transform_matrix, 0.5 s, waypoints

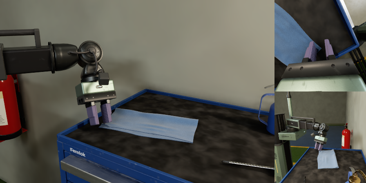R 494 -390 988, -23 -38 -90, -92 39 7, 28. Camera 18 -811 1277, 80 51 -31, 54 -84 0
matrix: -0.325 -0.917 -0.232 0.494 -0.839 0.393 -0.376 -0.390 0.436 0.072 -0.897 0.988; gripper: 0.028

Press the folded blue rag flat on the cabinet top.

matrix: -0.300 -0.919 -0.256 0.506 -0.700 0.394 -0.596 -0.385 0.648 0.000 -0.762 1.013; gripper: 0.056
